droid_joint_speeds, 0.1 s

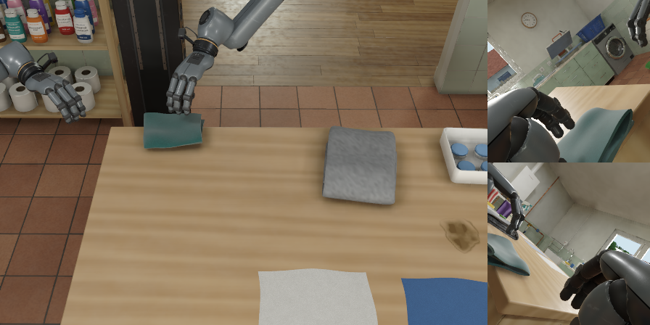R joints 72 64 -130 100 -92 -50 173, 466 -108 912, 43 48 -77, 51 57 64, 30, tips 17 24 123, 26 70 125, 6 70 125, -15 71 121. L joints 51 80 -111 123 -52 -45 130, 430 157 917, 37 -15 -91, -84 35 -40, 58, tips 17 -10 124, 27 -84 125, 6 -84 125, -16 -84 121. Torso joints 759. Camera 1507 310 1803, -70 0 -71, 0 100 0

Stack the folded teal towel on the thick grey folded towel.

[0.00, -0.01, 0.00, -0.02, -0.01, 0.00, 0.02, 0.68, 0.000, 0.000, 0.000, 0.000, 0.000, 0.000, 0.000, 0.000, 0.000, 0.000, 0.000, 0.000, -0.37, -0.38, -0.03, -0.35, -0.59, -0.85, 0.35, 0.37, -0.001, 0.010, 0.000, 0.000, 0.000, 0.000, 0.000, -0.009, 0.000, 0.000, 0.000, 0.000, 0.001]
